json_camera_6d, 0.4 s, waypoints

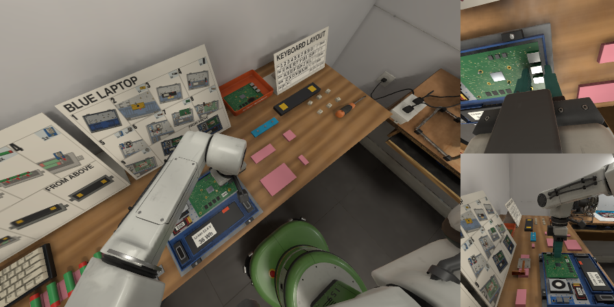R -5 85 539, 0 38 93, 81 -54 22, 27. Base. Head -35 68. Camera 568, 0 -38 -93
{"arm": {"position": [-0.005, 0.085, 0.539], "rotation": [-0.582, -0.753, 0.307, 0.813, -0.540, 0.219], "gripper": 0.027}, "base": [0.000, 0.000, 0.000], "head": [-0.610, 1.185]}

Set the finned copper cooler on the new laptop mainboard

{"arm": {"position": [-0.004, 0.078, 0.520], "rotation": [-0.582, -0.753, 0.307, 0.813, -0.539, 0.220], "gripper": 0.027}, "base": [0.000, 0.000, 0.000], "head": [-0.610, 1.185]}
